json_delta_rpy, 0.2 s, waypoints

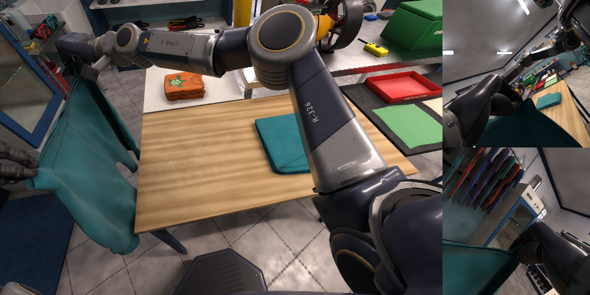R 625 257 1177, 32 56 -76, 38 66 65, 0, tips 14 41 125, 22 52 126, 4 52 126, -12 47 122, -27 49 109. L 310 262 1177, 20 -72 -66, -17 64 -75, 0, tips 14 -40 125, 22 -52 126, 3 -50 126, -12 -46 122, -28 -49 109. Base. Camera 92 -31 1443, 59 -12 -80, -22 -98 -1

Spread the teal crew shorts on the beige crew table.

{"right": {"position": {"x": 6.3, "y": 8.5, "z": -5.6}, "rotation": {"roll": -0.3, "pitch": 0.1, "yaw": 0.0}, "thumb": {"thumb_x": 4.9, "thumb_y": 33.6, "thumb_z": -16.9}, "index": {"index_x": -2.7, "index_y": -21.4, "index_z": -10.1}, "middle": {"middle_x": 1.2, "middle_y": -10.8, "middle_z": -5.7}, "little": {"little_x": -0.4, "little_y": 0.3, "little_z": 0.0}}, "left": {"position": {"x": 5.3, "y": 8.3, "z": -4.2}, "rotation": {"roll": -0.3, "pitch": 0.2, "yaw": 0.0}, "thumb": {"thumb_x": 4.8, "thumb_y": -34.8, "thumb_z": -17.2}, "index": {"index_x": -2.6, "index_y": 20.5, "index_z": -9.6}, "middle": {"middle_x": 1.7, "middle_y": 9.0, "middle_z": -4.7}, "ring": {"ring_x": 0.0, "ring_y": -0.8, "ring_z": 0.1}, "little": {"little_x": 0.5, "little_y": -0.7, "little_z": -0.1}}, "base": {"forward": 38.0, "left": -2.2, "turn_left": -0.7}}
